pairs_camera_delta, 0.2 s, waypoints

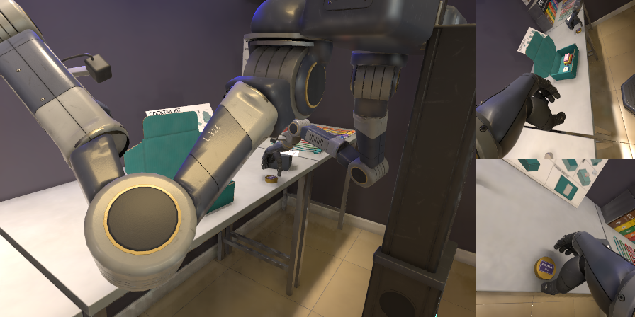R 143 48 1275, -5 95 32, -59 -29 76, 78, tips 15 0 125, 21 93 126, 4 93 125, -12 93 122, -28 95 107. L -253 -1 539, -3 92 39, -17 38 -91, 29, tips 15 -25 124, 21 -69 126, 4 -69 125, -12 -70 121, -27 -72 109. Base. Camera 1368, 4 -95 -31

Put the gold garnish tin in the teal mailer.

R: position x=-1 y=+14 z=+3 thumb thumb_x=+0 thumb_y=+0 thumb_z=+0 index index_x=+0 index_y=+0 index_z=+0 middle middle_x=+0 middle_y=-1 middle_z=+0 ring ring_x=+0 ring_y=-1 ring_z=+0 little little_x=+0 little_y=+0 little_z=+0 | L: position x=+0 y=+0 z=+0 grip=+1 thumb thumb_x=+0 thumb_y=+0 thumb_z=+0 index index_x=+0 index_y=+0 index_z=+0 middle middle_x=+0 middle_y=+0 middle_z=+0 little little_x=+0 little_y=-1 little_z=+0 | base forward=+0 left=+0 turn_left=+0.0
